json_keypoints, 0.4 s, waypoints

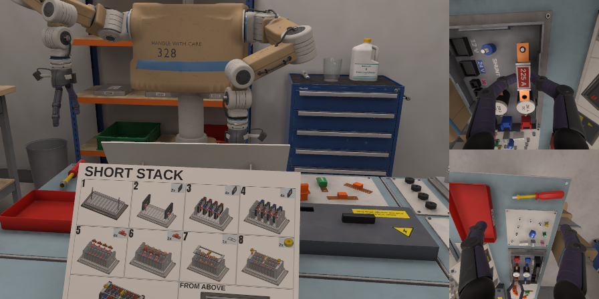R 345 -331 225, -1 0 -100, -100 0 1, 126, tips 0 -74 146, 0 74 147. L 374 201 66, 0 0 -100, 100 -1 0, 17, tips 0 16 145, 0 -17 146. Base. Camera 1538 267 537, -94 -8 -32, -9 100 1
{"right": {"points": [345.9, -330.7, 345.4, 418.4, -330.2, 225.0, 272.3, -330.9, 225.8], "thumb": [0.0, -74.4, 146.1], "index": [0.0, 73.7, 146.7]}, "left": {"points": [374.1, 201.3, 186.4, 392.8, 201.0, 66.5, 355.8, 201.3, 66.4], "thumb": [0.0, 16.3, 144.9], "index": [0.0, -17.3, 145.8]}, "base": [0.0, 0.0, 0.000]}

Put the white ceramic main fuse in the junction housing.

{"right": {"points": [345.9, -330.2, 345.6, 418.3, -329.8, 225.2, 272.2, -330.5, 226.0], "index": [0.0, 73.6, 146.8]}, "left": {"points": [376.1, 186.9, 186.5, 385.6, 199.6, 67.0, 363.6, 199.7, 67.3], "thumb": [0.0, -11.6, 129.7], "index": [0.0, 23.9, 119.6]}, "base": [0.2, 0.0, 0.000]}
